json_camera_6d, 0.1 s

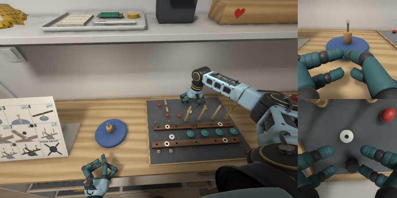R 256 34 760, 0 70 71, -100 0 0, 36, tips 19 -26 111, 19 26 111, -19 26 110, -19 -26 110. L -197 252 526, -7 -68 73, 100 -5 5, 0, tips 1 0 132, 19 -13 106, -19 -13 105, -19 13 105. Base. Head -24 46. Camera 625, 0 -70 -72
{"right": {"position": [0.256, 0.034, 0.760], "rotation": [-0.003, 0.714, -0.700, -1.000, -0.002, 0.003], "gripper": 0.036, "thumb": [0.019, -0.026, 0.111], "index": [0.019, 0.026, 0.111], "middle": [-0.019, 0.026, 0.110], "ring": [-0.019, -0.026, 0.110]}, "left": {"position": [-0.197, 0.252, 0.526], "rotation": [-0.008, -0.728, -0.685, 0.998, -0.054, 0.045], "gripper": 0.000, "thumb": [0.001, 0.000, 0.132], "index": [0.019, -0.013, 0.106], "middle": [-0.019, -0.013, 0.105], "ring": [-0.019, 0.013, 0.105]}, "base": [0.000, 0.000, 0.000], "head": [-0.420, 0.799]}

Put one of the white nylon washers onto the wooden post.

{"right": {"position": [0.256, 0.050, 0.776], "rotation": [-0.003, 0.715, -0.699, -1.000, -0.002, 0.003], "gripper": 0.036, "thumb": [0.019, -0.026, 0.111], "index": [0.019, 0.027, 0.110], "middle": [-0.019, 0.026, 0.110], "ring": [-0.019, -0.026, 0.111]}, "left": {"position": [-0.197, 0.252, 0.526], "rotation": [-0.008, -0.728, -0.685, 0.998, -0.054, 0.045], "gripper": 0.000, "thumb": [0.002, 0.000, 0.133], "index": [0.019, -0.013, 0.106], "middle": [-0.019, -0.013, 0.106], "ring": [-0.019, 0.013, 0.106]}, "base": [0.000, 0.000, 0.000], "head": [-0.419, 0.799]}
